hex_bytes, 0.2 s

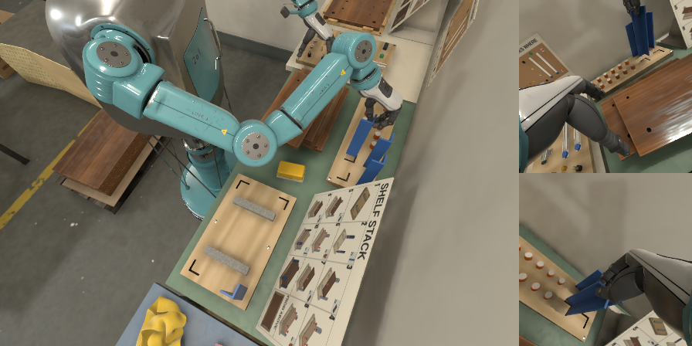R 269 579 440, 0 100 0, 90 1 -44, 1, tips 15 38 124, 21 54 125, 4 54 126. L 154 647 764, -10 97 -22, -90 1 44, 96, tips 15 12 123, 21 -106 124, 4 -106 125. Base. Camera 808, -6 89 45, 100 6 0

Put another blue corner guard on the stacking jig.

76675676A7FC8026DCFFF800800800800800800800800800800800800800800800000800800800800800800800800800800800800
